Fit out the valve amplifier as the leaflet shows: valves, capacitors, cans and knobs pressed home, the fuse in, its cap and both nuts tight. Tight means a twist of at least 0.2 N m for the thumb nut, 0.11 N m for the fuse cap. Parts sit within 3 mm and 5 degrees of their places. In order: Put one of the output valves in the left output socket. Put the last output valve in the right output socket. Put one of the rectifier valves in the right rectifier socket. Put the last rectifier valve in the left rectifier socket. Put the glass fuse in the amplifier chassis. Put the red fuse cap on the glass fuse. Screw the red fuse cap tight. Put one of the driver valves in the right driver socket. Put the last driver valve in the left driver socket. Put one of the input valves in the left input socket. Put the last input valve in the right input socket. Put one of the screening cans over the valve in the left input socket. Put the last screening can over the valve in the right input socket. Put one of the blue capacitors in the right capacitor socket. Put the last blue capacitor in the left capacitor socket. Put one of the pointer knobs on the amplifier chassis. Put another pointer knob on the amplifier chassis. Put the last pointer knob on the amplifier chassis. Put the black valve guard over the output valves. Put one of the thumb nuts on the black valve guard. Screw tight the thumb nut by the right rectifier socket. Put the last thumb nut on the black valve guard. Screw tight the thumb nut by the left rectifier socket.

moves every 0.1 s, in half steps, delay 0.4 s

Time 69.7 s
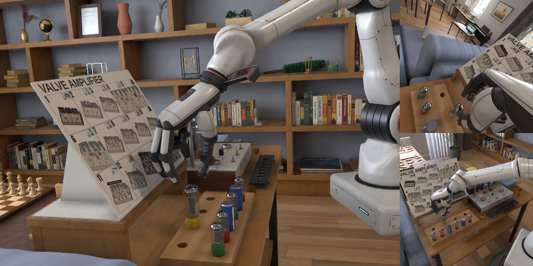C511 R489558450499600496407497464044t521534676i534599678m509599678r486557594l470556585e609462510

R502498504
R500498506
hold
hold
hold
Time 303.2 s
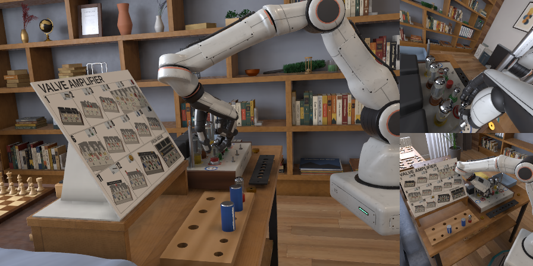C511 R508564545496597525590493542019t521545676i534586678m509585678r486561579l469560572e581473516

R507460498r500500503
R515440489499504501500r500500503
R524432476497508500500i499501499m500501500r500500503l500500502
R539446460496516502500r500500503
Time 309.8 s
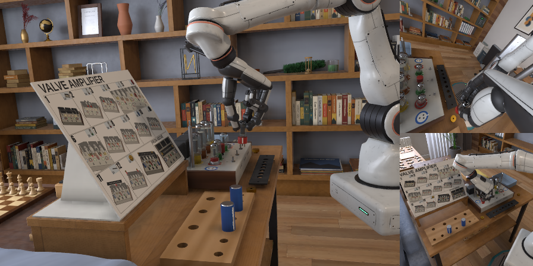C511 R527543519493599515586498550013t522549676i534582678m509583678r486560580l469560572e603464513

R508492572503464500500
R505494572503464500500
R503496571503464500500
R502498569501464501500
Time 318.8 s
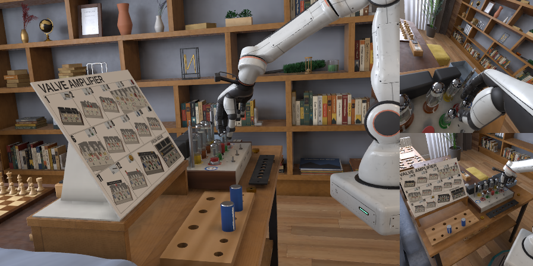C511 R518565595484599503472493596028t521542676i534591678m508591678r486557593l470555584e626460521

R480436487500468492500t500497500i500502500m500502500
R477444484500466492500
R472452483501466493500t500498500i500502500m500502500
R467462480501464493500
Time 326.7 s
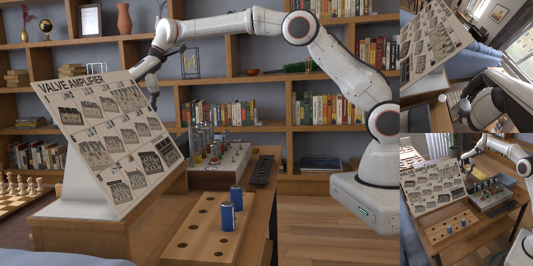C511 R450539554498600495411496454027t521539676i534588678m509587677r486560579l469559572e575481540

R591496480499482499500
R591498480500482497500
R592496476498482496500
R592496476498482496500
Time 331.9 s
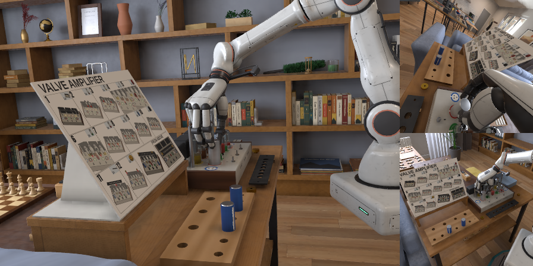C511 R507561541501600491436494424027t521540676i534588678m508587677r485561579l469559572e609462530

hold
Ri497485496m500487495
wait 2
R503512500
R503506500
R503502500
R503498500
R503496500
R503492500
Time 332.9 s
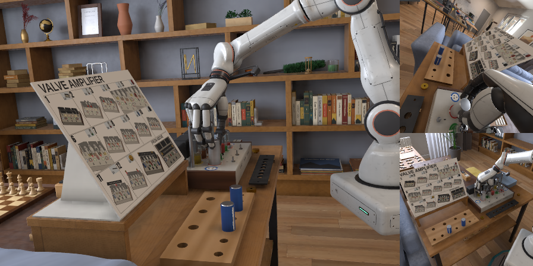C511 R507561541501600491436494424027t521540676i534588678m509587677r485561579l469559572e609463530

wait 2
R501494499t502521494i498488496m500490495
Rt501507499i499496499m500496499
Rt500499500i500501500m500501500
R503496500t500499500i500502500m500501500
Rt500499500i500502500m500502500
Rt500499500i500502500m500502500
Rt500495500i500506500m500507500r500499502l500499502
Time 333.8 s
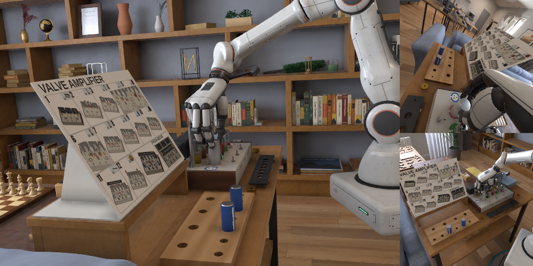C511 R507561541501600491436494424028t521539676i534589678m509588678r485561579l469559572e609462530

Ri499507499m500508499
Rt500498500m500505500r500497509l501497507
R500496500t500502500i500502500r500498506l501498504
R500478500r501497506l501498507
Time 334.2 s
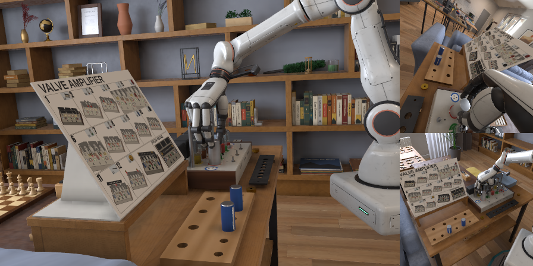C511 R507561541501600491436494424032t521537677i534591679m509591678r485561579l469559572e609462530

R503458500r500498505l501499506
R503432500l501499506
R499414501500502500500t500499500m500501500r500500503
R489410503500506500500r500501502
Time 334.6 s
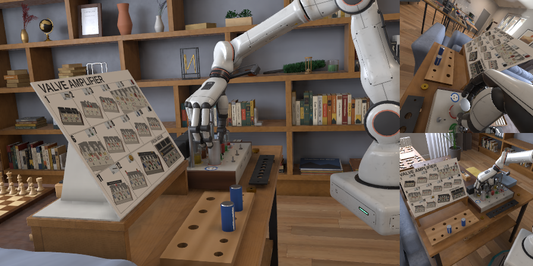C511 R507560541501600491436494424043t521534677i534598678m509598678r486558586l469557578e609462530

R476420505500512500500r500501502
R459444509500522497500
R447470514500530497500
R441490514499534499500
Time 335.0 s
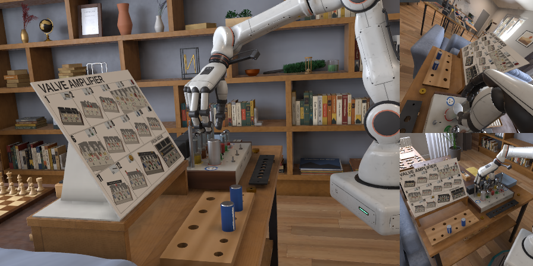C511 R507549541501600491436494424041t521535677i534598678m509598678r486556591l470555584e613461528

R441496514500534500500
R441496514500534500500
R440496516499534501500i500501500
R440496516500534503500
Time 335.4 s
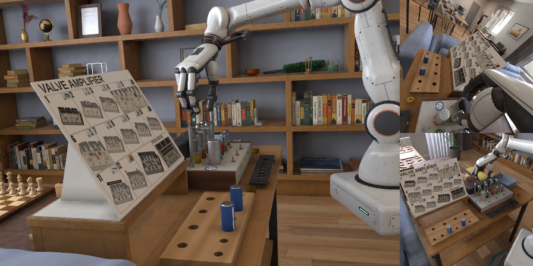C511 R498534543501600491424495435043t521534677i534598678m509599678r486557593l470555585e611462528

R440498516501534501500
R441498514501534501500
R441502511500534503500t500499500m500501500
R444508508500534503500
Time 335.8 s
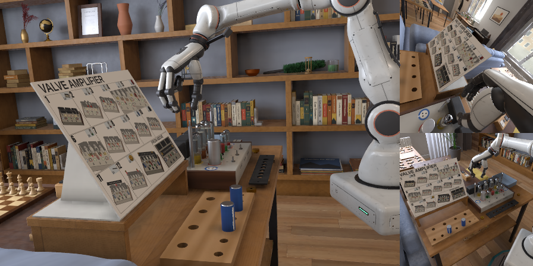C511 R484533546501599489410496457043t521534677i534598678m509599678r486557593l470555585e605464530

R445516504500534503500
R448528498501534501500
R450542490501534501500
R455558481503532503500
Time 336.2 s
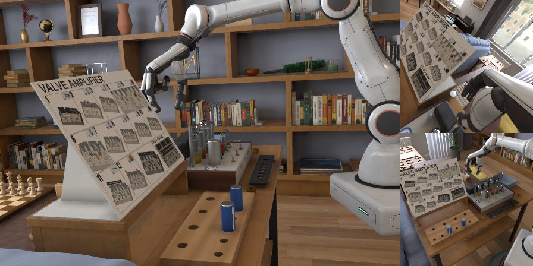C511 R471533550500599489402497479043t521534677i534599678m509599678r486557593l470555585e598466531

R460570472503532503500
R466580466502530504500
R471580463502524504500
R480574466501514501500
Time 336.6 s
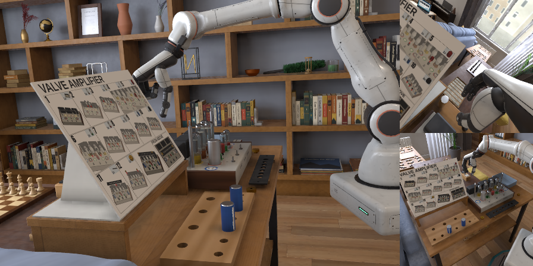C511 R457539550497599489400498508045t521533677i534599678m509600678r486557593l470555585e591469531

R487564469501506501500
R496550478
R499534483
R500516492
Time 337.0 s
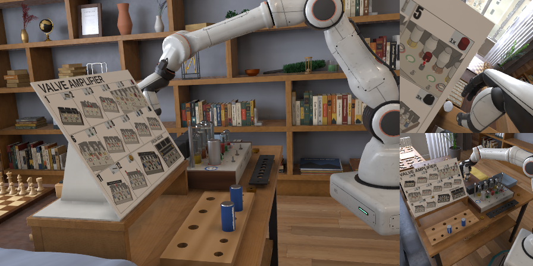C511 R448555544494599490404497529045t521533677i534599678m509600678r486557593l470555585e585472527

hold
R503498500
hold
hold
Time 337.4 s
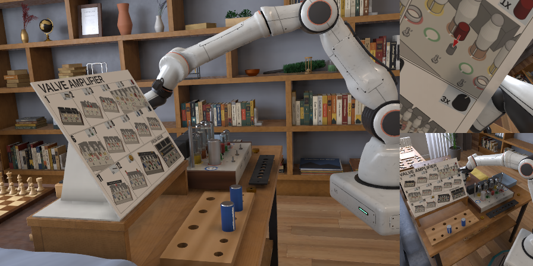C511 R446566539494599491405497532045t521533677i534599678m509600678r486557593l470555585e581474526

R500502500
R500510500
R500518500
R501522499
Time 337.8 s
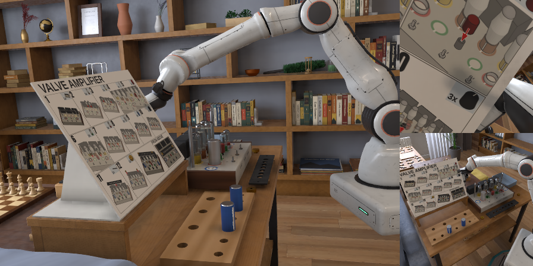C511 R446567539494599491405497532045t521533677i534599678m509600678r486557593l470555585e581474526

R501524499
R501524499
R503518500
R503510500
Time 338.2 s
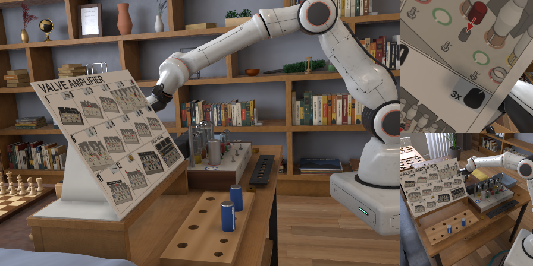C511 R446569538494599491405497532045t521533677i534599678m509600678r486557593l470555585e580474526

hold
hold
hold
hold
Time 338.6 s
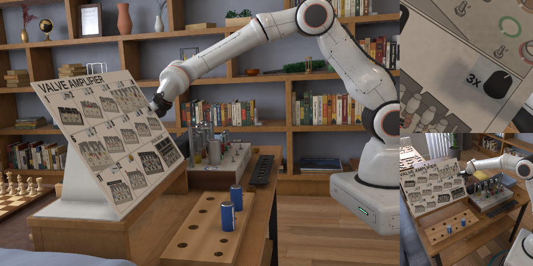C511 R446575538494599491405497532045t521533677i534599678m509600678r486557593l470555585e579475526

Rt500503500i500496500m500496500
Rt500506500i500494500m500494500
Ri500494500m500494500
Rt500505500i499494500m500494500
Rt500504500i499494500m500494500
Rt501500500i500498500m500494500
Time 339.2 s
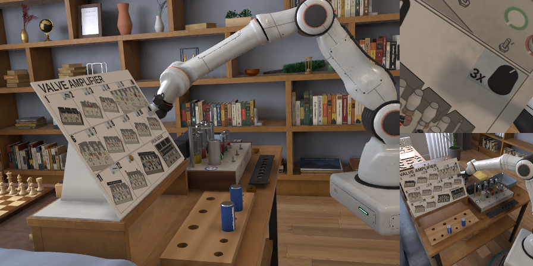C511 R446576538494599491405497532041t521535677i534597678m509597678r486557593l470555585e579476526

Rt501511497i499495498m500495497r500500499l500501498
Rt502524493i499490496m500492495r500500496l501500496
Rt503533490i498486496m499488494l501501496
Rt503530491i498486496r500500496l501501496
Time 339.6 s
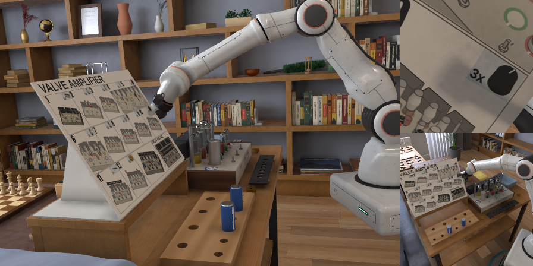C511 R446576538494599491405497532031t521539677i534591679m509591679r486557593l470555585e579475526

Rt504529491i497485496m499486495r500500496l501501496
Ri497484495r500501496
Rr500501496l500501497
Rr500501496l500501497
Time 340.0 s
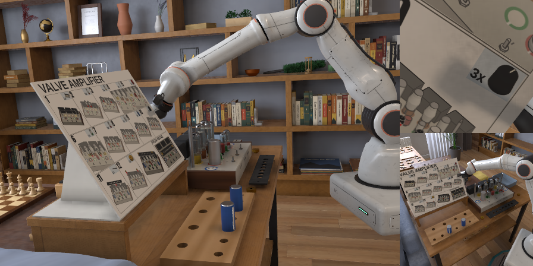C511 R446576538494599491405497532028t520541676i534590678m509590678r486557590l470556581e579476526

R501494501
R503490503r500501497l500501497
R503486503
R502480504r499502498
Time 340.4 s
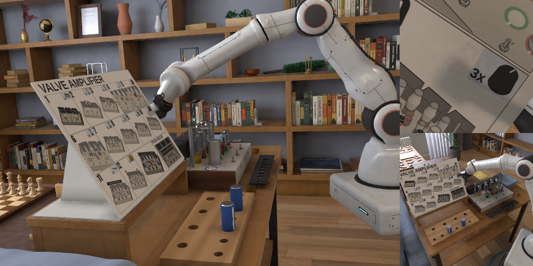C511 R446576538494599491405497532027t520541676i534590678m508590678r486558585l470557576e579476526

R503468508
R506454517r499502498l500501499
R510434525500504500500
R511416532500508500500
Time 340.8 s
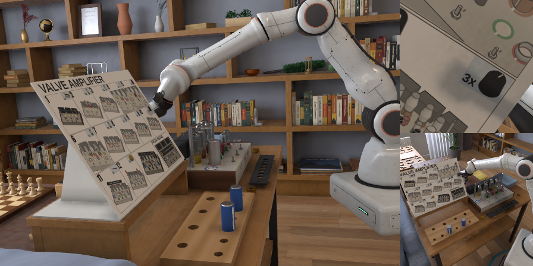C511 R446574539493599491405497532027t520541676i534590678m508590678r486558581l470559573e579475526

R512408538500510500500
R513408542501512499500
R516412542500514497500
R517412540499514499500
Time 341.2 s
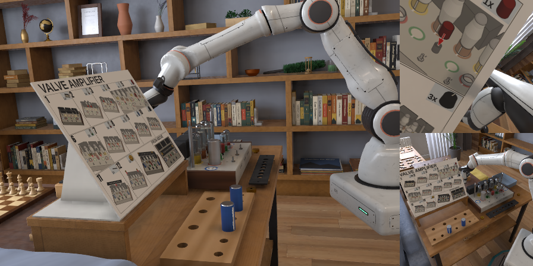C511 R447564542493599491406497533027t520541676i534590678m508590678r486560580l469560572e583473527

R525418544500516500500
R536426546501520499500
R556438548501526499500
R572456549501530499500
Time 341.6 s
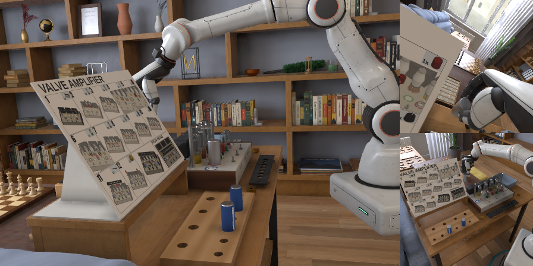C511 R450542552492599491410497543027t520541676i534590678m508590678r486560579l469560572e587470528

R583474546501532499500
R585488540500532497500
R591494540500532497500
R593496541503532497500
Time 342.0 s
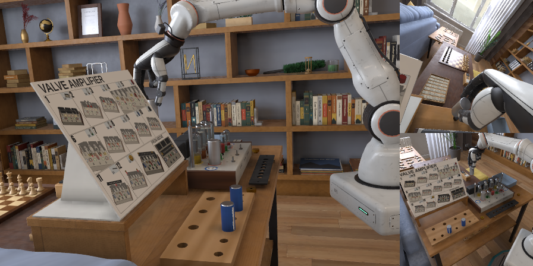C511 R459528563490599493419497558027t520541676i534590678m508590678r486560579l469560572e594467528

R593496541501532496500
R590496541501532496500
R590494541501532496500
R590492541501534496500
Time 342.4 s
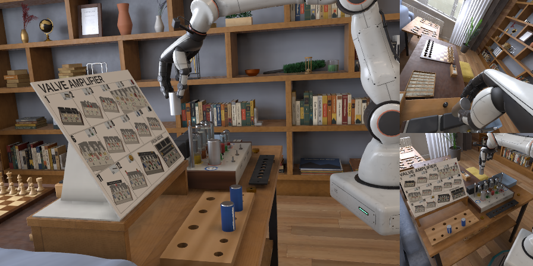C511 R478525573488599495435496576027t520541676i534590678m508590678r486560579l469560572e608462526

R590494541500534497500
R587502541500532497500
R574526540501526496500
R558552537501520496500
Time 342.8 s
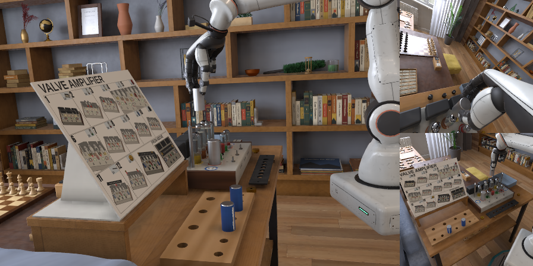C511 R498524583488599498456497590027t520541676i534590678m508590678r486560579l469560572e620460522

R535570527
R513568515
R505558507
R501542501
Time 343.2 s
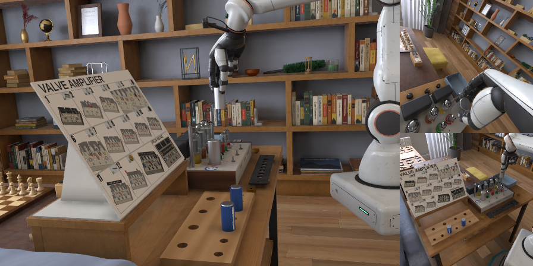C511 R515527593487599500477497597027t520541676i534590678m508590678r486560579l469560572e629459519

R500520500
R500504500
hold
hold
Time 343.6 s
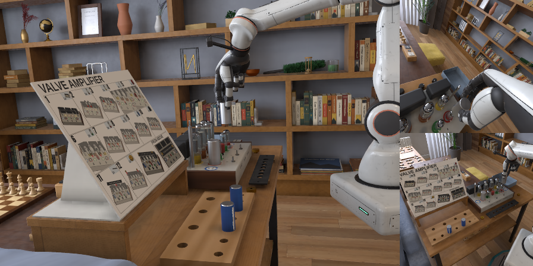C511 R518540596489599500479498598027t520542676i534590678m508590678r486560579l469560572e629459519

R500504497
R501508496500502503500
R500516497
R500522497
R499532499
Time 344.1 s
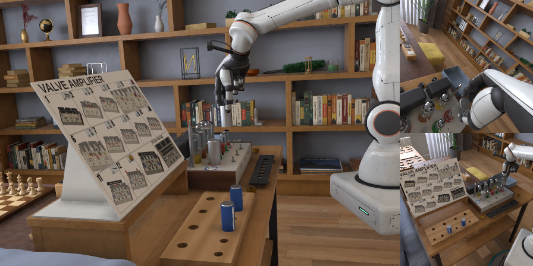C511 R518542596489599501479497598027t520542676i534590678m508590678r486560579l469560572e628459520

R500536500
R503538500
R503536500
R500530500
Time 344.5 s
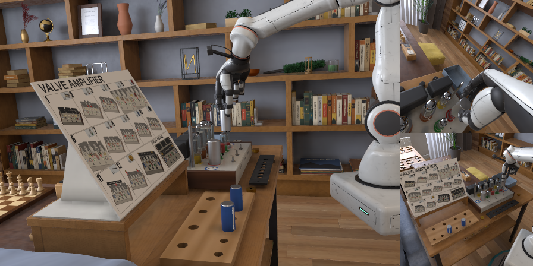C511 R518546595488599501480497598027t520542676i534590678m508590678r486560579l469560572e628459520

R500522500
R501514499
R501508499
hold
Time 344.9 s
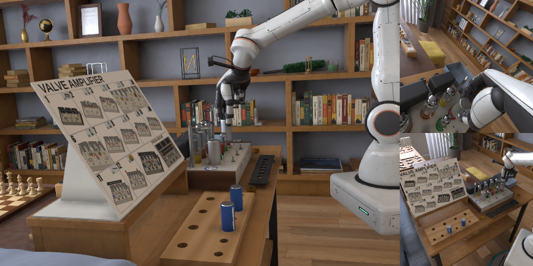C511 R518555595488599501480497598027t520542676i534590678m508590678r486560579l469560572e626460521

hold
hold
R501500499501500501500
R501502499503500500500
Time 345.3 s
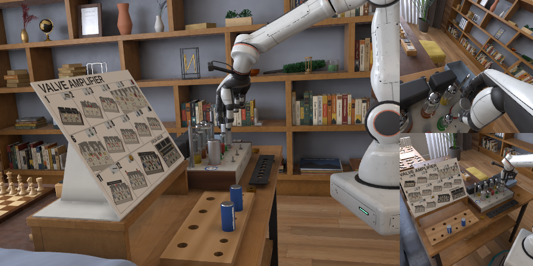C511 R518558595488599501480497598027t520542676i534590678m508590678r486560579l469560572e625460521

R501502499503500500500
R500504500
R500504500
R501506499
R501506499
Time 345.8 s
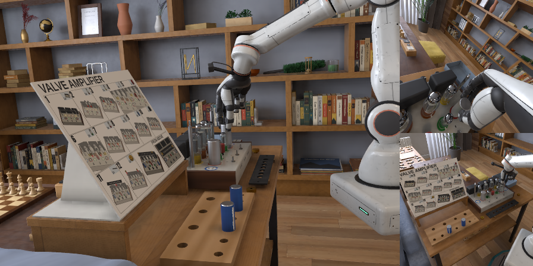C511 R518558595488599502480496598027t520542676i534590678m508590678r486560579l469560572e625460521

R501506499
R501506501
R501506501i497483494m500488495r500501500
R501506499
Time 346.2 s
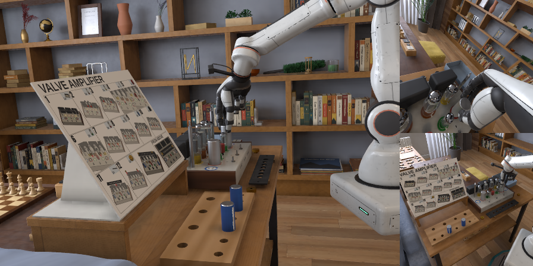C511 R518559595487599502480495598027t520542676i534590678m508590678r486560579l469560572e625460521

R501504499
hold
hold
R500506500
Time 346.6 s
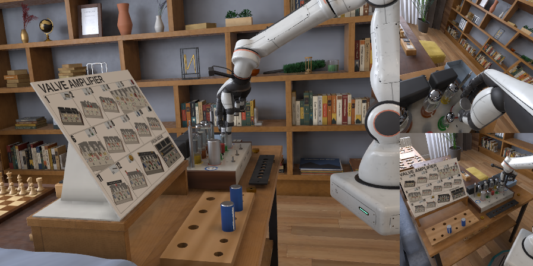C511 R518561595487599502480495598027t520541676i533590678m508590678r486561579l469560572e624460522

R500508500
R501512499
R500514500
R500516500
R501518499
hold
Ri498486496m500487495
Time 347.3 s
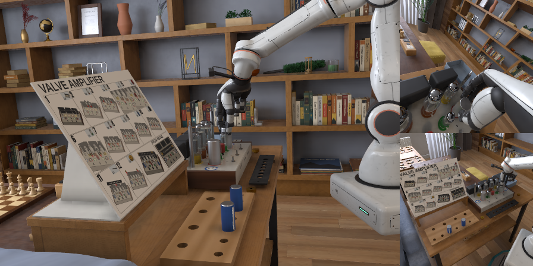C511 R518561595487599502480495598027t520541676i533590678m508590677r486561580l469560572e624460522

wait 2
R501514499
R501508499
R500504500
R499500499
R501496499
R500494500
R500494500
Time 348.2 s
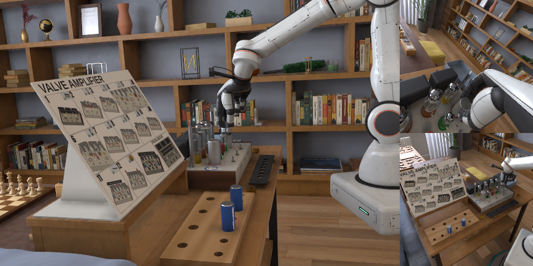C511 R518561595487599502480495598027t520541676i534590678m508590677r486561580l469560572e624460522

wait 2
Rt502515496i499492498m500493497
R500496500t500501500i500500501m500499500
Rt500499500i500501500m500501500
Rt500499500i500502500m500501500
Rt500499499i500502499m500502499
Rt500498500i500503500m500503500
R501500499t501495500i500505500m500506500r500497504l501498504
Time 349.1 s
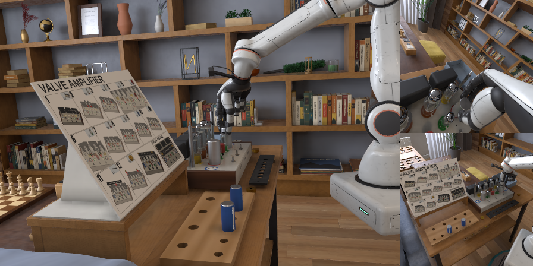C511 R518561595488599502480495598029t520540677i534591679m508590678r486561580l469560572e624460522

Rt501496500r500495505l500498504
Rt501499500r500498508l501497508
Rr500499505l500499505
Rm501500500r500500504l500500504
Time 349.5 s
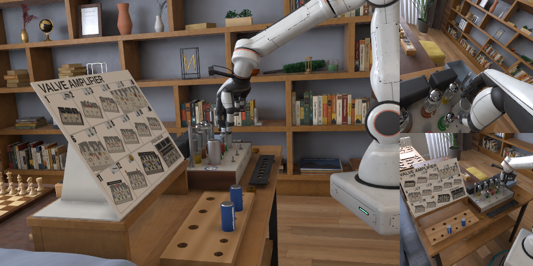C511 R518561595487599502480495598034t520538676i534593678m508593678r486561580l469560572e624460522

Rr500500503l500500502
R500500500r500500503l501500502
Rr500500503l501500502
Rr500500503l500500502
